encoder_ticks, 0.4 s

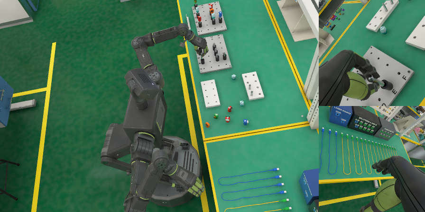R joints 144 81 -87 116 -88 115 -131, 316 -401 332, 0 0 -100, 94 -34 0, 96, tips 15 -12 123, 21 106 124, 4 106 125, -13 107 122, -28 104 102. L joints 90 122 -81 109 107 -64 -23, 269 550 110, 0 0 -100, -99 15 0, 5, tips 15 -37 124, 23 -57 125, 6 -57 125, -10 -42 57, -22 -41 52. Torso joints 280. Camera 519 -871 1750, -24 51 -83, 97 15 -19
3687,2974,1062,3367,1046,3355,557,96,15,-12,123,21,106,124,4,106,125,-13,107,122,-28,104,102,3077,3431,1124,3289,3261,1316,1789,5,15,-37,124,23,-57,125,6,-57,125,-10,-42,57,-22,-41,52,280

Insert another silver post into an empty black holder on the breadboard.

3686,2974,1062,3367,1046,3355,556,96,15,-12,123,21,106,124,4,106,125,-13,107,122,-28,104,102,3076,3431,1105,3291,3257,1335,1785,0,16,-43,122,23,-54,124,6,-54,124,-10,-42,57,-22,-41,52,280
